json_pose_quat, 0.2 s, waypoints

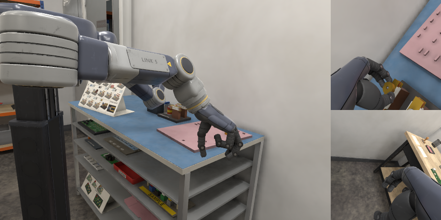R 492 -240 175, 1 0 -100, 100 0 1, 49, tips 15 14 125, 24 79 126, 6 78 125, -10 40 66, -21 40 60. L 458 626 112, 1 1 -100, -95 -31 -1, 17, tips 16 -32 124, 24 -65 125, 5 -63 124, -10 -40 62, -21 -40 56. Base. Camera 366 -797 428, -2 97 -25, 100 3 4
{"right": {"position": [0.492, -0.240, 0.175], "rotation": [0.003, 0.707, 0.707, 0.001], "gripper": 0.049, "thumb": [0.015, 0.014, 0.125], "index": [0.024, 0.079, 0.126], "middle": [0.006, 0.078, 0.125], "ring": [-0.010, 0.040, 0.066], "little": [-0.021, 0.040, 0.060]}, "left": {"position": [0.458, 0.626, 0.112], "rotation": [0.005, -0.808, 0.589, 0.000], "gripper": 0.017, "thumb": [0.016, -0.032, 0.124], "index": [0.024, -0.065, 0.125], "middle": [0.005, -0.063, 0.124], "ring": [-0.010, -0.040, 0.062], "little": [-0.021, -0.040, 0.056]}, "base": [0.000, 0.000, 0.000]}

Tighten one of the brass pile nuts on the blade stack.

{"right": {"thumb": [0.015, 0.014, 0.124], "little": [-0.022, 0.040, 0.059]}, "left": {"position": [0.459, 0.626, 0.113], "rotation": [0.005, -0.651, 0.759, -0.006], "gripper": 0.002, "thumb": [0.016, -0.051, 0.117], "index": [0.022, -0.053, 0.122], "middle": [0.006, -0.055, 0.121], "ring": [-0.010, -0.040, 0.059], "little": [-0.021, -0.040, 0.054]}}
